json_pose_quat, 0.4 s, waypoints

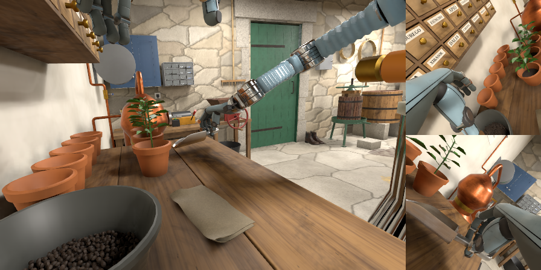R 650 -166 57, 17 -8 -98, 89 -41 19, 12, tips 16 74 126, 26 101 128, 6 104 128, -11 105 122, -28 97 106. L 476 362 307, 0 0 -100, -100 0 0, 108, tips 16 -23 126, 25 -155 127, 6 -155 127, -11 -156 122, -28 -156 103. Camera 322 582 228, 42 -88 -22, -91 -42 -5
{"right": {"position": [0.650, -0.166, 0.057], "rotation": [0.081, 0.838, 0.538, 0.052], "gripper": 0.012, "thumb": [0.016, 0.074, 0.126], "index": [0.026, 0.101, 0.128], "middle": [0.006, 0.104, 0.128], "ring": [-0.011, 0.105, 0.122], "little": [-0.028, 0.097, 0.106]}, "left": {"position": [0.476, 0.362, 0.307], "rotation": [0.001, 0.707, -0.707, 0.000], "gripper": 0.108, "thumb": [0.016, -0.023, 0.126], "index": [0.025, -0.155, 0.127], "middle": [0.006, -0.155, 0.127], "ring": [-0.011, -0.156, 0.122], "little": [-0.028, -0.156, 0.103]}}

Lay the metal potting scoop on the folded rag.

{"right": {"position": [0.620, -0.151, 0.078], "rotation": [0.082, 0.786, 0.610, 0.063], "gripper": 0.000, "thumb": [0.019, 0.098, 0.115], "index": [0.023, 0.084, 0.122], "middle": [0.006, 0.091, 0.124], "ring": [-0.011, 0.102, 0.121]}, "left": {"position": [0.476, 0.363, 0.307]}}
